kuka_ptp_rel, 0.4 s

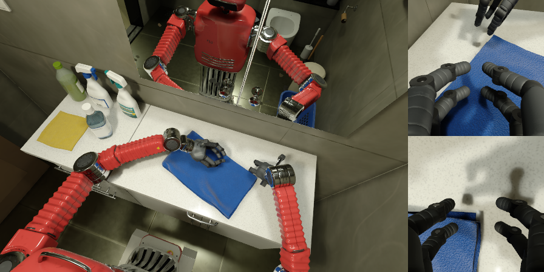R joints 83 57 -55 90 -107 90 -46, 641 -389 62, 37 6 -93, -25 -95 -16, 51, tips 18 -34 147, 18 33 147, -18 33 147, -18 -33 147. L joints 85 8 -70 70 -83 45 -120, 640 -199 77, 16 -86 -48, -98 -19 0, 13, tips 18 15 146, 18 -15 147, -18 -15 146, -18 15 147. Torso joints 313. Camera 257 -206 922, 48 11 -87, 32 -95 5

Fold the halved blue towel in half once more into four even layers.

R: PTP_REL {A1 -5.89, A2 4.64, A3 6.20, A4 -4.90, A5 14.01, A6 -7.30, A7 -7.27}
R: GRIP(50.6)
L: PTP_REL {A1 0.00, A2 0.05, A3 0.00, A4 0.08, A5 -0.01, A6 -0.01, A7 0.03}
